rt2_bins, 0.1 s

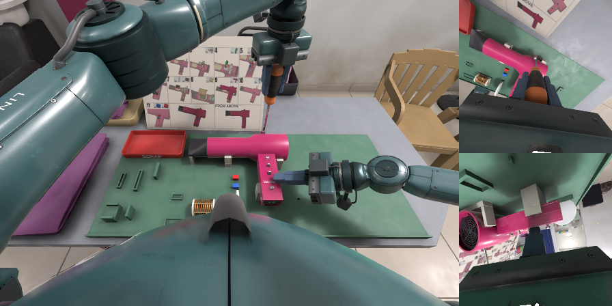R 354 -124 93, 24 86 -46, -96 27 0, 0. L 527 -106 235, 0 0 -100, 26 -97 0, 29. Base. Head 0 52. Camera 105 0 509, 62 0 -78, 0 -100 0

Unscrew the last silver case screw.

0 128 128 128 128 128 128 255 128 128 128 128 128 84 255 128 128 128 128 128
